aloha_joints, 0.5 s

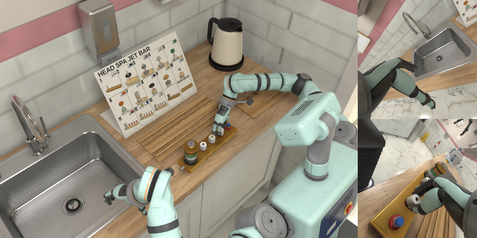R joints 86 53 -56 99 135 -85 -12, 483 -57 53, -1 -1 -100, -15 99 -1, 19, tips 11 23 104, 20 55 105, 6 56 104. L joints 133 125 -76 115 137 -125 83, 356 478 272, 0 1 -100, -91 -42 -1, 81, tips 13 10 103, 18 -89 104, 3 -90 105. Torso joints 178. Base. Camera -89 690 1118, 50 -46 -73, -68 -73 -1
[2.316, 2.180, -1.332, 1.998, 2.384, -2.188, 1.455, 1.00, 0.013, 0.010, 0.103, 0.018, -0.089, 0.104, 0.003, -0.090, 0.105, 1.499, 0.932, -0.980, 1.733, 2.356, -1.480, -0.216, 0.24, 0.011, 0.023, 0.104, 0.020, 0.055, 0.105, 0.006, 0.056, 0.104, 0.178, 0.000, 0.000, 0.000]

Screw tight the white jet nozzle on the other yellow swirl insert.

[2.316, 2.178, -1.335, 1.997, 2.380, -2.184, 1.452, 1.00, 0.013, 0.010, 0.103, 0.018, -0.089, 0.104, 0.003, -0.090, 0.105, 1.672, 1.065, -1.212, 2.120, 1.603, -1.313, 1.248, 0.06, 0.014, 0.037, 0.100, 0.019, 0.049, 0.104, 0.005, 0.051, 0.102, 0.178, 0.000, 0.000, 0.000]
